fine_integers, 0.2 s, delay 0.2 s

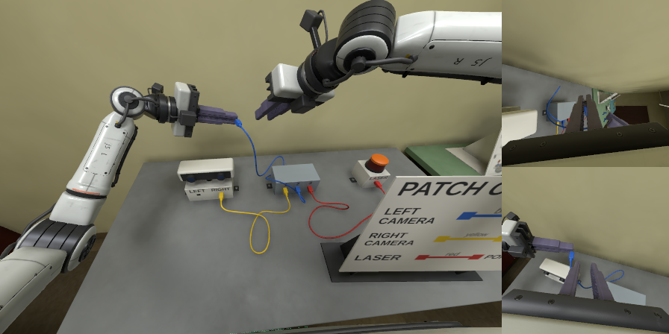R 563 -71 332, 60 38 -71, 29 -92 -25, 26. L 623 22 291, 38 -85 -38, 10 -37 92, 7. Base. Head -4 46. Camera 151 -5 557, 70 -5 -72, -7 -100 0
56321,-7104,33185,-26125,-2711,-9713,2588,62262,2153,29095,19387,3513,3167,689,0,0,0,-666,7996

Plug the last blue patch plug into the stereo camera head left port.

56317,-7104,33194,-26120,-2712,-9713,2588,60579,-2652,29530,18680,658,3071,0,-3,2,0,-651,7970
